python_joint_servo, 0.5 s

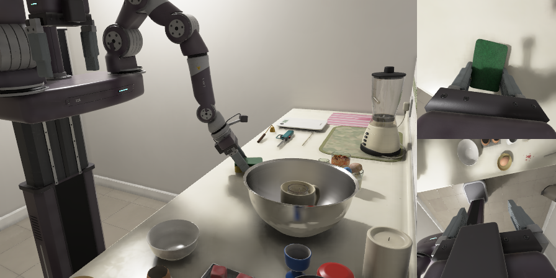R joints 12 2 1 124 0 54 -12, 340 -246 412, 0 0 -100, 0 -100 0, 94. L joints 11 35 81 57 -162 27 -3, 451 297 28, 49 24 -84, 44 -90 0, 59. Torso joints 930. Camera 875 -653 457, -49 82 -31, 87 50 -5
right.servo_j([0.204, 0.027, 0.017, 2.164, -0.001, 0.934, -0.203])
right.gripper.move(0.094)
left.servo_j([0.195, 0.617, 1.415, 0.991, -2.834, 0.464, -0.059])
left.gripper.move(0.059)
torso.move(0.930)

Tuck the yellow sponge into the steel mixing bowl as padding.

right.servo_j([0.204, 0.028, 0.016, 2.163, -0.001, 0.934, -0.203])
left.servo_j([0.196, 0.433, 1.424, 1.127, -2.809, 0.426, -0.088])
left.gripper.move(0.058)
